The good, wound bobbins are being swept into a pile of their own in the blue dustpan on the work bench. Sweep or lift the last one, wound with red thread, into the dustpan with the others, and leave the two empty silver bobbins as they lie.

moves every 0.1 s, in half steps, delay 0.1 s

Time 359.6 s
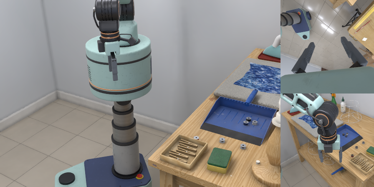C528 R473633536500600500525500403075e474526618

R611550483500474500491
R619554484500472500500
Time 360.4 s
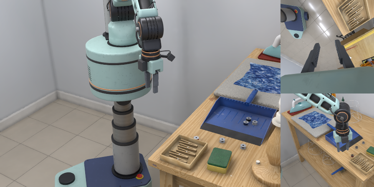C528 R508650531499600501554501416040e489538607

R619574486498468498500
R615580487500470500500
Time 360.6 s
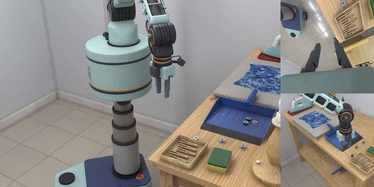C528 R521657529500600501563501422035e496545603

R609588487500470500500
R601596488500474500500
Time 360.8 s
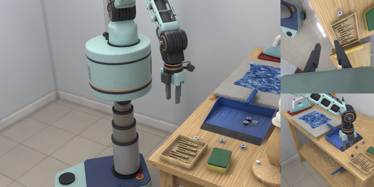C528 R528661529500600501568501426035e498548601

R591602488498476498503
R571600490498482498503
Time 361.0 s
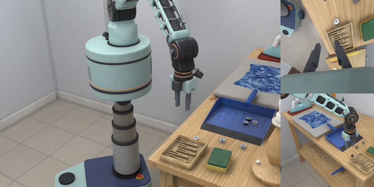C528 R536668527499600501573501432035e503555598

R554594493498486498503
R532580496500492500503
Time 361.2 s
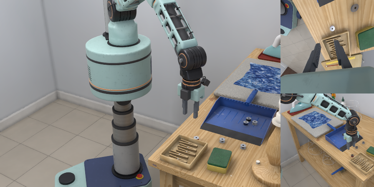C528 R543678526500600501578501437035e508566595

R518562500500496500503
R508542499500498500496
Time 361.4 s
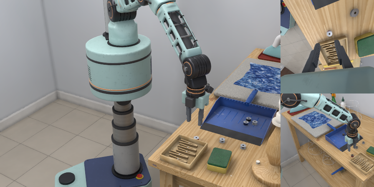C528 R546685526500600501579501439038e510571593

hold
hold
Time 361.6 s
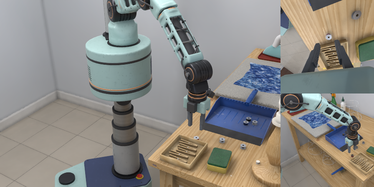C528 R547688526499600501579501439038e510572593

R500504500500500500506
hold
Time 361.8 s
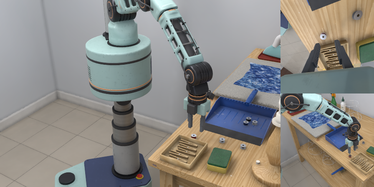C528 R547689526500600501579501439036e510573593

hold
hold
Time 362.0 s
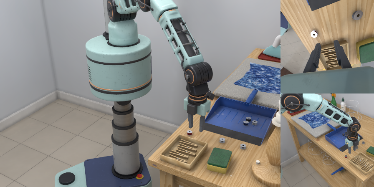C528 R547689526499600501579501439034e511573593

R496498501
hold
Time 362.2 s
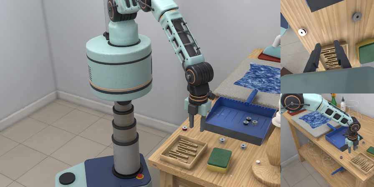C528 R547689526499600501579501439034e510573593

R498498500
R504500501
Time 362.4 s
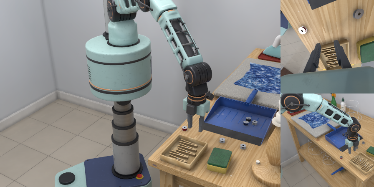C528 R546689526499600501579501439034e510573593

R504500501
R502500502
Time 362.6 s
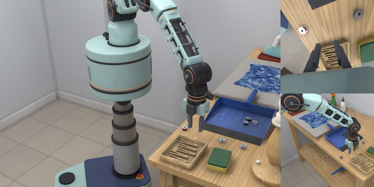C528 R546689526499600501579501439034e510573593

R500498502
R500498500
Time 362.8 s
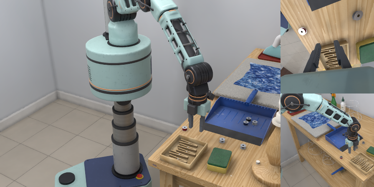C528 R547689526499600501579501439034e510573593

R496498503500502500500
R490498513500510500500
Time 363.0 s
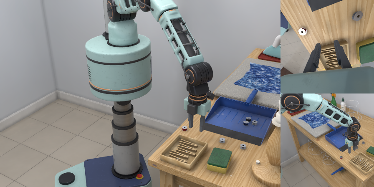C528 R547689526499600501579501439034e510573593

R482498529498520498500
R473496552498530498500
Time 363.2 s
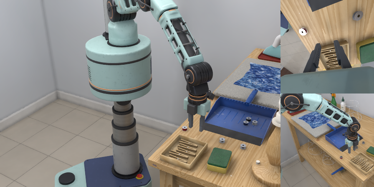C528 R547689527499600501579501438034e510572593

R465496571500538500500
R460502578500542500500
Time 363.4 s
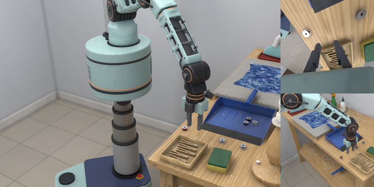C528 R545689530500600500574500433034e510569594

R463514573500542500500
R473532556500540500500
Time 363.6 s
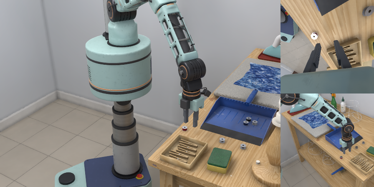C528 R541689537500600500564500423034e510561598

R481544537500534500500
R490550519500526500500
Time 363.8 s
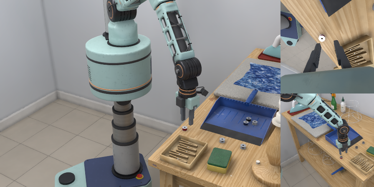C528 R539691541500600500557500418034e510560598

R495548509
R498538502500508500500
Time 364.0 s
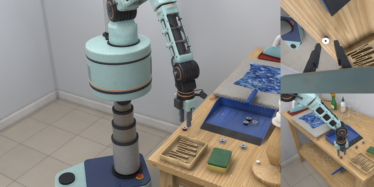C528 R538695543500600500550500414034e511562598

R498530502
hold
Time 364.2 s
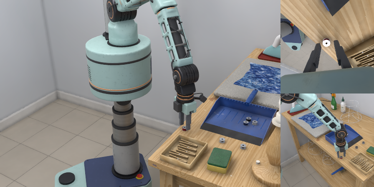C528 R538698543500600500548500412034e512564597

R500508500
hold
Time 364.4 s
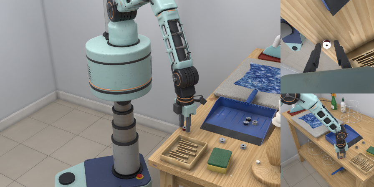C528 R538700544500600500547500412034e512565597

hold
R500500500500500500466
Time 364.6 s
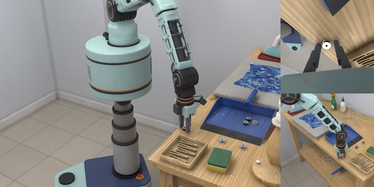C528 R538701543500600500547500412034e512566597

hold
hold
hold
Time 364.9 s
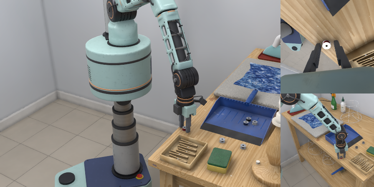C528 R538701543500600500547500412021e512566597

hold
hold
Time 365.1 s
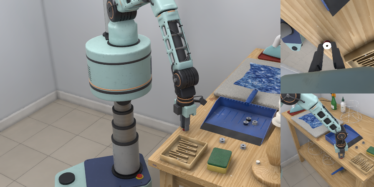C528 R538701543500600500547500412019e512566597

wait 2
R500486502
R504472501500502500500
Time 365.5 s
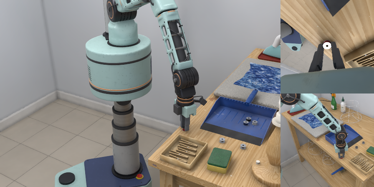C528 R538701543500600500547500412019e512566597

R517452504500510500500
R535440507500522500500
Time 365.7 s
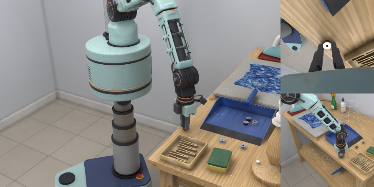C528 R538699544500600500547500412019e512565597

R558434512500536500500
R577436518500544500500
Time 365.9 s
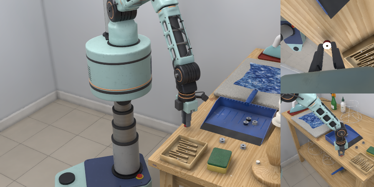C528 R540695544500600500543500410019e513562599

R592446522500550500500
R600456527502552500500
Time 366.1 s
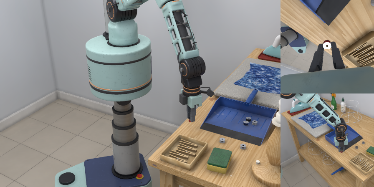C528 R546690545500600500533500405019e517559602

R607468528502554500500
R613476527502554500500
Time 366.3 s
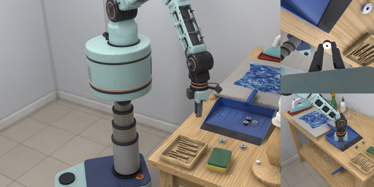C528 R556685548500600500516500401019e524558607

R615488527500554500500
R615496527500554500500
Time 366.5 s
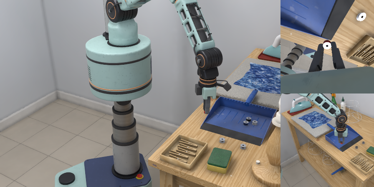C528 R562684549500600500504500400019e527559609

R613504527500554500500
R610512526500554500500
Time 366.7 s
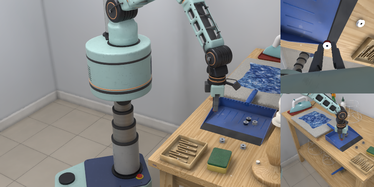C528 R571683551500600500490501401019e533561612

R604520526500554500500
R594528524500552500500
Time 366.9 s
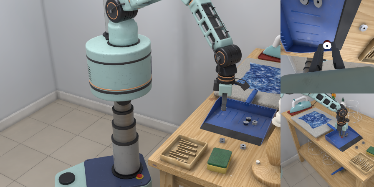C528 R582684554500600501472501404019e541568616

R578536522500544500500
R559540516500532500500
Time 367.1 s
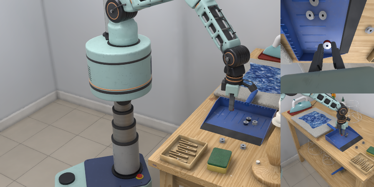C528 R588686555500600501461501408019e543570617

R538540513500520498500
R523534509
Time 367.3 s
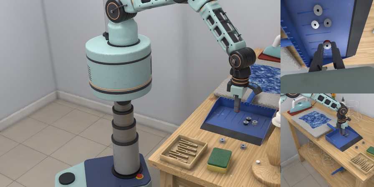C528 R594689557500600501452501412019e546575618

R513522504
hold
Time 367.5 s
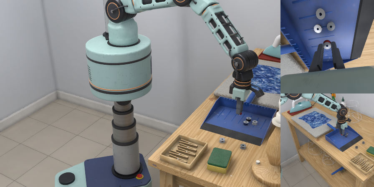C528 R596692558500600501448501414019e548578619

hold
hold
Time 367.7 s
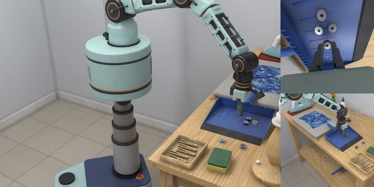C528 R597694558501600501448501415019e548579618

hold
R498510498
R496520499
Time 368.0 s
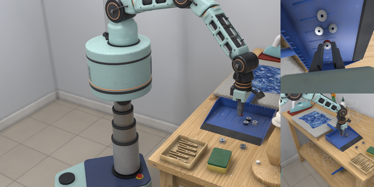C528 R597694558501600501448501415019e548579618

R496528499
R498528498
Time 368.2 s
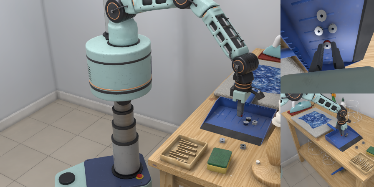C528 R597695558501600501448501415019e548581618

R498526498
R498520500
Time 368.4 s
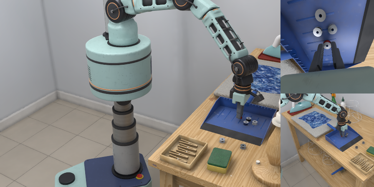C528 R597698558501600501448501415019e548583618

R498512500
hold
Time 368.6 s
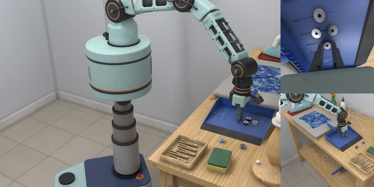C528 R596699558501600501448501415019e548583617

R500502500
R500502500500502502500
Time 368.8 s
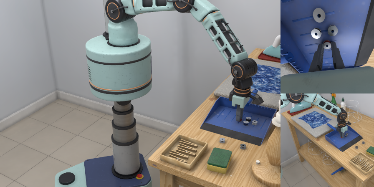C528 R596700558501600500448501415019e548583617

hold
hold
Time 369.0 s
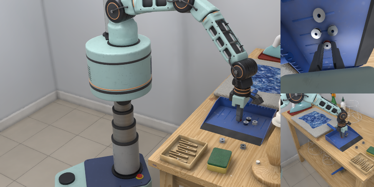C528 R596700558500600501447501415019e549584617

R500502500500500500500
R500502500500500500514
R500502500500500500511
hold
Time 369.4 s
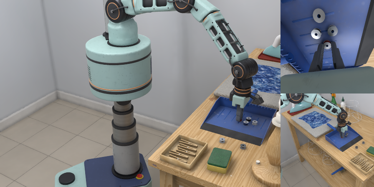C528 R596700558500600500447500415019e549584617

hold
hold
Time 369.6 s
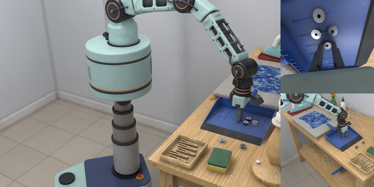C528 R597700557500600500447500415026e549584617

R498498500
R498496500
R498480500
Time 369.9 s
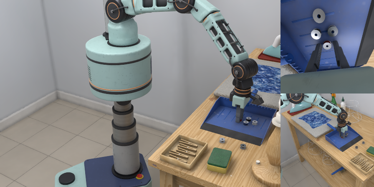C528 R596700558500600500447500415030e549584617

R500460500500500500509
R500426500
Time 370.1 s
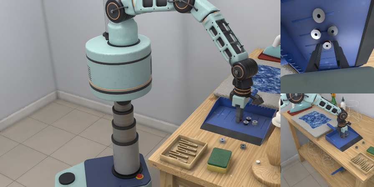C528 R596699557500600501447500415030e548582618

R500396498500500500532
R502376498
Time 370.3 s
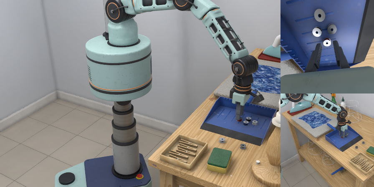C528 R596693557500600500447500415042e548577619

R502372498500500500526
R502390500
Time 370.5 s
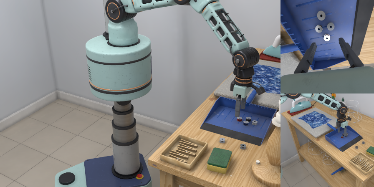C528 R597683557500600500447500415066e546571620

R500416500
R498448502
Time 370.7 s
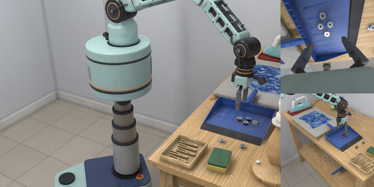C528 R597676557500600500447500415079e546568621

hold
hold
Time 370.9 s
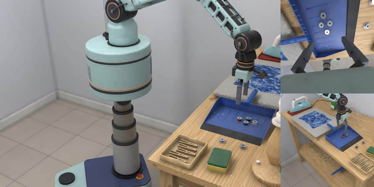C528 R597671557500600500447500415079e545565622

R500496500
hold
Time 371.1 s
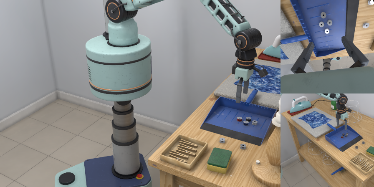C528 R597670557500600500447500415079e545565622

hold
hold
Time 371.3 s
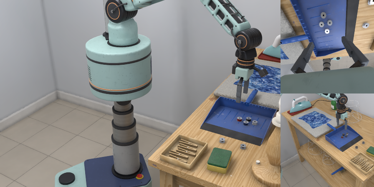C528 R597670557500600500447500415079e545565622

hold
hold
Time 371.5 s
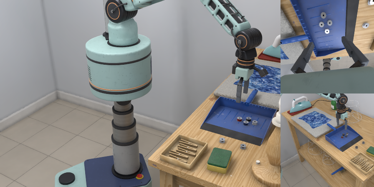C528 R597670557500600500447500415079e545565622

hold
hold
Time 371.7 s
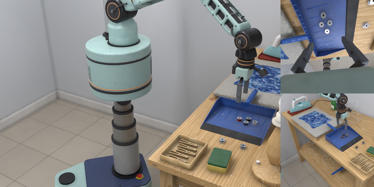C528 R597670557500600500447500415079e545565622

hold
